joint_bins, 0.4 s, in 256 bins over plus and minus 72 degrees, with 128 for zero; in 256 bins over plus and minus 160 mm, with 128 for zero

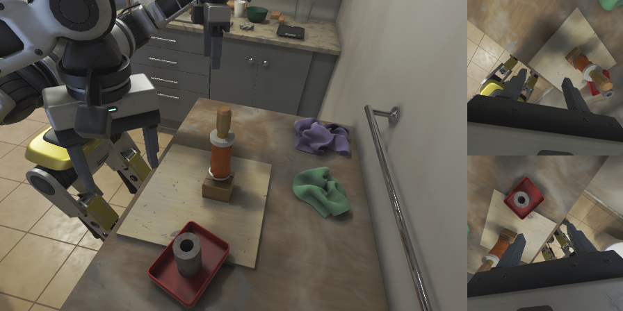R joints 139 60 -110 96 -64 111 78, 386 -329 297, 0 0 -100, -67 -74 0, 76. L joints 126 22 -88 90 -56 104 -73, 376 53 316, 0 -1 -100, 56 -83 1, 65. Torso joints 380. Base. Camera 594 -552 572, -17 73 -66, 95 29 8

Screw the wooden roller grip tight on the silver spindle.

128 128 128 128 128 128 128 175 128 133 129 134 129 129 129 150 128 128 128 128
